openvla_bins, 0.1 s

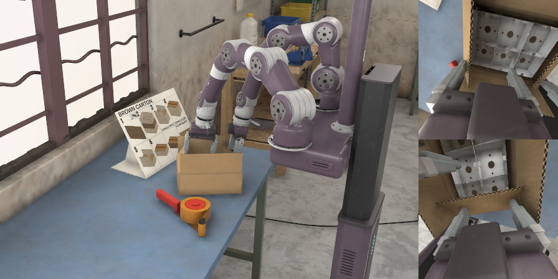R 98 50 1934, -21 91 36, -10 -39 92, 94. L -41 57 1874, -16 91 38, 98 11 15, 94. Base. Camera 1718, 2 -92 -39

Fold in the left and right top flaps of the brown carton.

126 135 130 128 126 131 255 132 129 129 128 130 122 255 128 128 128
